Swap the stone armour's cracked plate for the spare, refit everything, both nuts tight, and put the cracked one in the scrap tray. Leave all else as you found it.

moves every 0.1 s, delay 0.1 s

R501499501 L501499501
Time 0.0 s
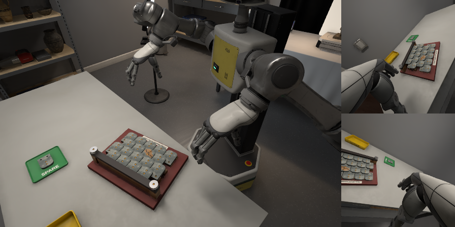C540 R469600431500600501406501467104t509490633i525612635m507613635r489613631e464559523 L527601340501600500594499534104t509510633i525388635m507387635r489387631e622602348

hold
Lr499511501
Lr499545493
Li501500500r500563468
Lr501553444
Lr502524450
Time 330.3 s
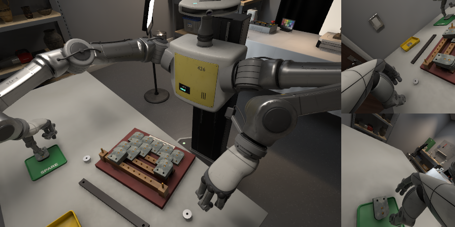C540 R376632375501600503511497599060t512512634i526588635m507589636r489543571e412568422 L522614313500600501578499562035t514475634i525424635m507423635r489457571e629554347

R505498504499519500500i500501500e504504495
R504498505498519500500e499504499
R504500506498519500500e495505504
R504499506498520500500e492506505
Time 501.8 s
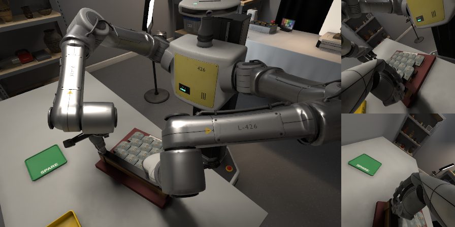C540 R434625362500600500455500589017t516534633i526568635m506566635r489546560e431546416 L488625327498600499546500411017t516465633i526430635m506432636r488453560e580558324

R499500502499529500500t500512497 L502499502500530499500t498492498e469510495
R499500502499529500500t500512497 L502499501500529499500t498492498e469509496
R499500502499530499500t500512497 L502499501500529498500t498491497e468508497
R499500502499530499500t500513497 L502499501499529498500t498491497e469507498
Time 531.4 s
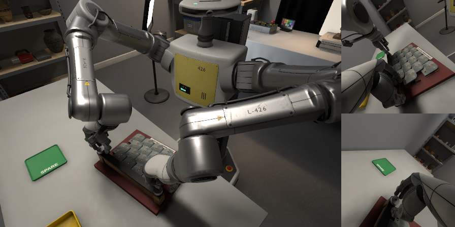C540 R434626361501600501408500539031t515527634i525575635m506575635r489543571e429537425 L490626327501600500593499463031t515473634i525425635m507427634r489457571e591541334

R500499502500474500500 L500498502500475502500e492465521
R500500501500482500500 L500500500500481501500m499501500e487470519
R500499500499484500500 L500500498499482500500e486474517
R500499501499483500500 L501500500499483500500e494487510
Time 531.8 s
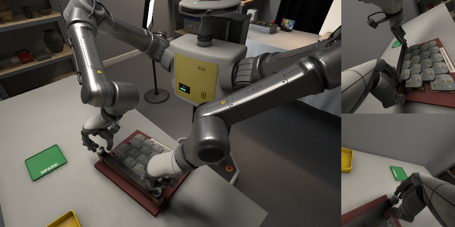C540 R435626361500600501400500503031t515527634i525575635m506575635r489543571e426534430 L489626328500600500600500498032t515473634i525425635m507425635r489457571e587528343

R501499502500480500500 L502501503500481500500m498502499e510511494
R501499501500471500500 L502502502501471499500e524538476
R501498501500461500500 L502501499500459500500m499504499e520547471
R499498501500454500500 L502500496499452501500
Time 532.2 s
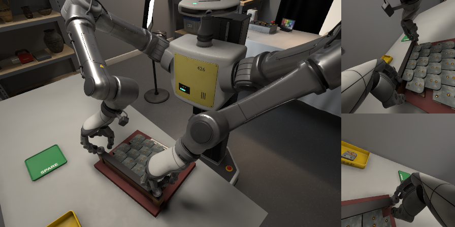C540 R435625362500600501405500468031t515527634i525575635m506575635r489543571e420532438 L489626330501600501595499532033t515473634i525426635m507422635r489457571e593537337

R499499502500452500500 L501500497499450501500
R498499502500452500500m500500501e466515539 L500499500500450500500
R499499502500451499500e467520538 L500499501500450500500i500499500
R500500502500452499500i500498500e467527534 L500499501500452499500
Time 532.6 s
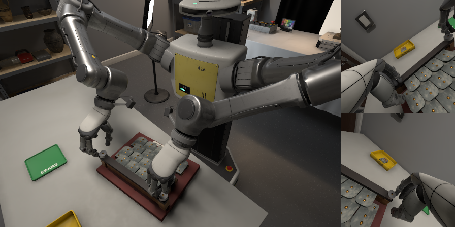C540 R435625362498600502447501415032t515527634i525576635m506575635r489543571e407537453 L489625329499600501552500586031t515473634i525426635m507426635r489457571e581537335

R500499501499455499500e468533528 L501499501500455499500
R499499500499470499500i501498500e478527517 L501499501500470499500
L501499501499487499500m499500500
R502499500
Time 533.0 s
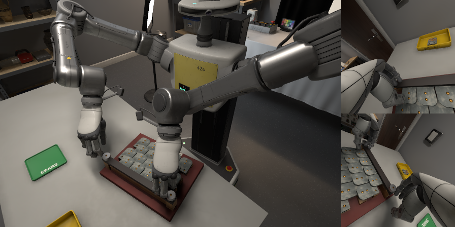C540 R435625362497600501497501400031t515527634i526574635m506575636r489543571e399546461 L488625329499600501502499600031t515473634i525425635m506427635r489457571e567531338

R503498501499500499500i500501500 Lm500499500
R502499501 Lm500499500
hold
Ri500501500
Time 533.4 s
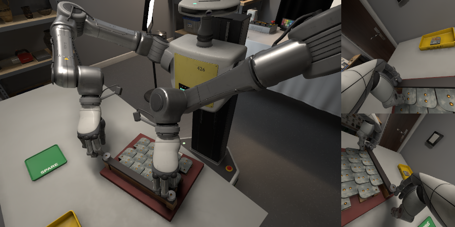C540 R435625362498600500497500400031t515527634i526574635m506575636r489543571e398546462 L489625329499600500502500600031t515473634i525425635m507426635r489457571e566531338

Lm500499500
hold
R502499499 Lm500498501
hold
Ri500502501
Ri500503501
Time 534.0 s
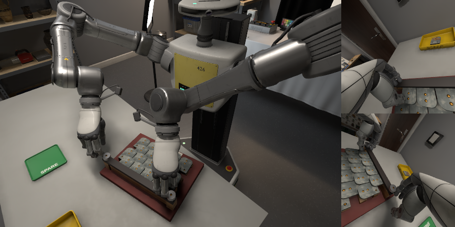C540 R435625362498600500497500400031t515527634i525574635m506575636r489543571e398547461 L489625329499600500502500600032t515473634i525425635m507426635r489457571e566531338

Lm499498500
Ri501504500
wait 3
Ri501504501
Rt500501501i501500501m500497500 Lt501496500i500503500m500501501
Rt501505501i500495501m500494500 Lt501494500i500506500m500504500
Ri500495500 Li500505500m500505500
Rt501505500i500493500m500494500 Lt501495500i500505500m500506500
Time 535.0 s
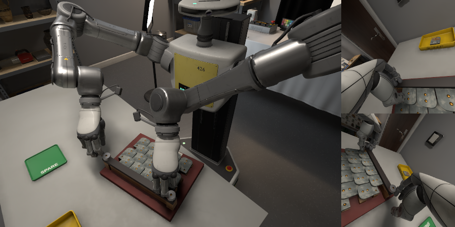C540 R435625362498600500497500400023t515531635i525570636m506570636r489543571e398546461 L489625329499600500502500600023t515468634i525430635m507428635r489457571e566531338

Rt500501499i500498499m500499499 Lt501496500i500505500m500505500
Rt501506499i500496499m500497499r500500499 Lt500499500i500502500m500502500
Rt501510497i499495498m500495498r500500497 Lt500495499i500503499m500502499
Rt501513497i499493499m500494498 L501500501t501491497i500504498m500504498r500500497
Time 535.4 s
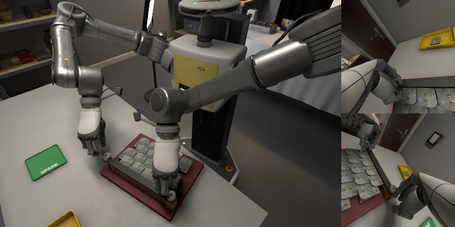C540 R435625362498600500497500400012t516537633i525565635m506565635r489543570e398546461 L489625329499600500502500600015t516465634i525434635m507433635r489457571e567531338

Rt500498501i501500501m500500501r500500502 Lt501487496i499506498m499506498
Rt499495502i501503501m500502501r500500503 Lt501490497r500500497
Rt499493502i501503501 Lt500495499r500500497
Lt499498499i500501500r500500497
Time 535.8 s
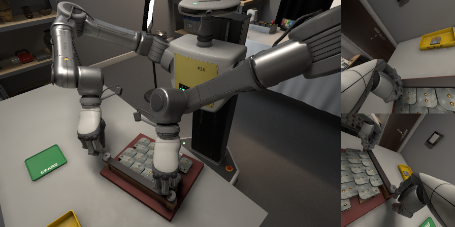C540 R435625362498600500497500400012t516537634i526565635m506565635r489543571e398547461 L489625329499600500502500600000t518453631i525439633m506438633r489456567e566531338

Lt498511503i501496502m501496502r500500504
Rm500500501 Lm501495503
Lm501494503
hold
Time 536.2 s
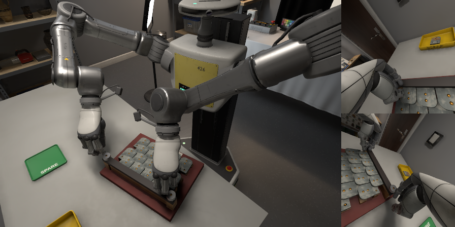C540 R435625362498600500497500400013t516536634i526565636m506565636r489543571e398547461 L489625329499600500502500600010t516463634i525436635m507437635r489457571e566531338

Lm501495502
R500500501
Lm500495502
hold
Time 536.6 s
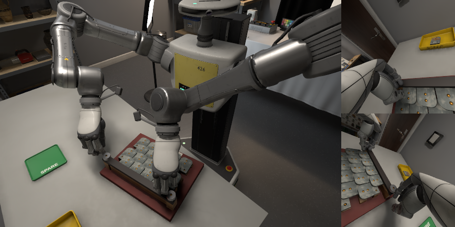C540 R435625362498600500497500400013t516536634i526565636m506565636r489543571e398547461 L489625329499600500502500600012t516464634i525435635m507436636r489456571e566531338

L501500500m500495501
hold
Lm500495501
hold
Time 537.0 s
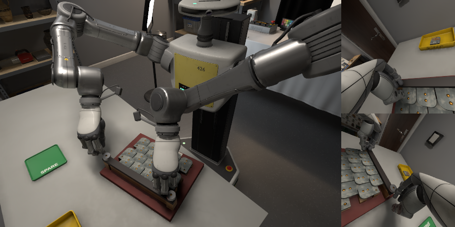C540 R435625362498600500497500400013t516536634i526565636m506565636r489543571e398547461 L489625329499600500502500600012t516464634i525435635m507435635r489456571e566531338

Rt500499500i500501500m500501500 Lt500501500i500498500m500494501
R501495500501500500500 L502496499
R501490500 L502491499501500501500t500502500m500494501
R501487500t499496500i500504500m500504500 L502488500t499505500i500496500m499491501
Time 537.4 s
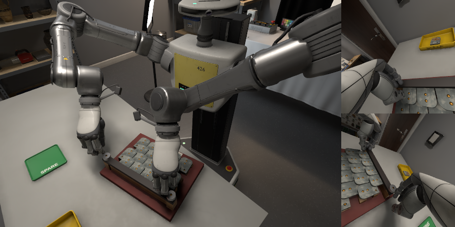C540 R435624362498600501497501400015t516535634i526566636m506566636r489543572e398546462 L489624329499600501502499600016t516465634i525434635m507430636r489456571e568531339

R502487501500501500500t500499500i500501500m500501500 L501487501500501501500t500502500i500498500m500498500
R505490497500506500500t499497500i500504500m500504500 L501491499499507500500t499504500i500496500m500499499
R510495491500513500500t500499500i500501500m500501500 L500496496499514500500i500498500m500503499e514504497
R514498486500518500500t499496500i500504500m500505500 L502500493500517500500t499505500i500495500m500499499
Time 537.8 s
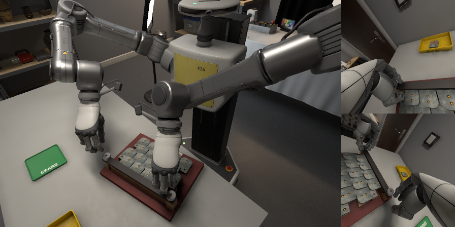C540 R437620360499600501488501401021t515532634i526570636m506569636r489543572e401543459 L489620328499600500512500599024t515469634i525430635m507428635r489456571e572530339

R516499485500519500500t500499500i500501500m500501500e525480471 L503500493500518500500t500502500i500498500m500501500
R516499487499519501500t499497500i500503500m500504500e526481470 L503500494500519500500t499503500i500496500m500497500
R516498487499519501500t500499500i500501500m500500499e526484470 L502500494500519501500t500501500i500499500m500499500
R516498487500519500500t499496500i500504500m500504500e527488469 L501499494500519501500t499503500i500497500m500497500
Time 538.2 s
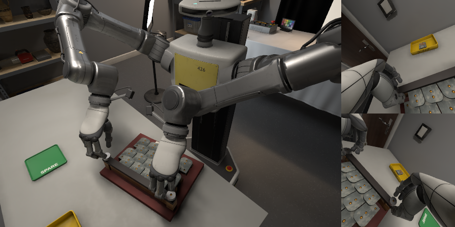C540 R443620354499600501462500408027t515529634i526572636m506573635r489543572e412535448 L490621325499600501537500593030t515472634i525426635m507426635r489456571e582534337

R515499487500519500500t499496500i500504500e527491470 L501500494500518501500m500498500
R509505491500513501500 L500504496500513501500
R504513497 L500510499
R499513501 L499509502500501500500
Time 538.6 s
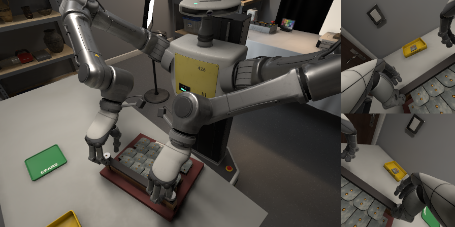C540 R447622350499600501445501416034t514526634i526576636m506575636r489543572e419533439 L490623323499600501554500584034t514474634i525424635m507424635r489456571e587538335

R499506502
L500499502
hold
hold
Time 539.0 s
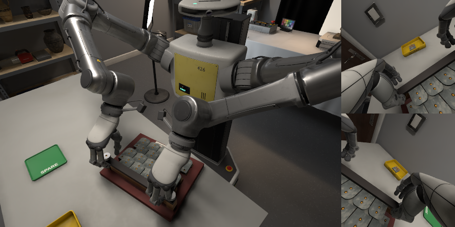C540 R447624350499600501446501416034t514525634i526576636m506575636r489543572e419533438 L490624323499600501554500584034t514474634i525424635m507424635r489456571e587539335

hold
L499499501
R499499502 L499499501
R499499502
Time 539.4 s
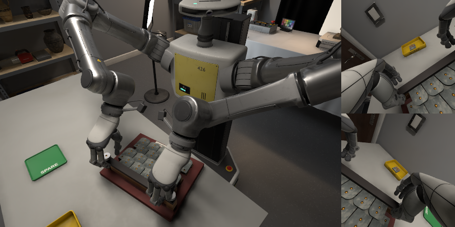C540 R447624350499600501446501416034t514525634i526576636m506575636r489543572e419533438 L490624323499600501554500584034t514474634i525424635m507424635r489456571e587539335

hold
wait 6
R501505502 L499506502
R501510502 L498512503500500499500
R501510501 L499511503
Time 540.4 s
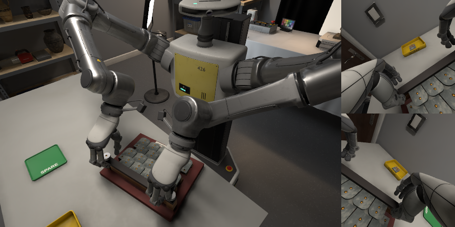C540 R447625350499600501446501416034t514525634i526576636m506575636r489543572e419534438 L489626323499600501554500584034t514474634i525424635m507424635r489456571e585540334

R500506501 L500506502
R500503502 L501503502
R500503502 L500502502
hold
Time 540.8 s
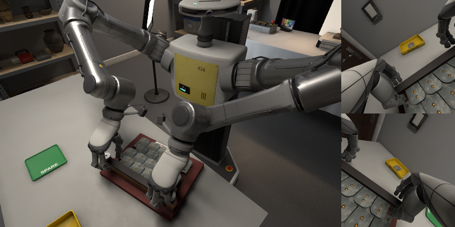C540 R447628350499600501446501416034t514525634i526576636m506575636r489543572e419535437 L489629324500600501554499584034t514474634i525424635m507424635r489456571e585541333

L500500501
hold
hold
hold
hold
